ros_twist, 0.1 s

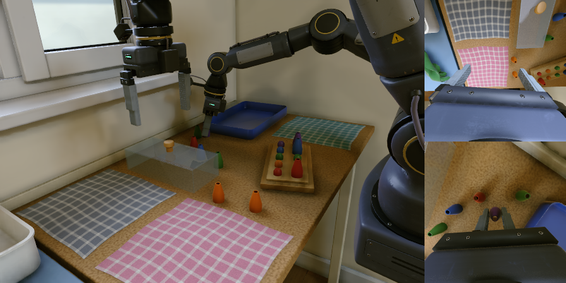R 702 -7 51, 19 18 -97, 67 -74 0, 27. L 486 323 235, 0 0 -100, 0 -100 0, 110. Base. Camera 24 669 397, 64 -67 -37, -73 -68 -4

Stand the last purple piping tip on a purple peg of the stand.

right_twist: {linear: {x: -0.021, y: -0.015, z: 0.165}, angular: {x: 0.00, y: 0.00, z: 0.00}}
right_gripper: {position: 0.024}
left_twist: {linear: {x: 0.000, y: 0.000, z: 0.000}, angular: {x: 0.00, y: 0.00, z: 0.00}}
left_gripper: {position: 0.110}
cmd_vel: {linear: {x: 0.000, y: 0.000}, angular: {z: 0.00}}
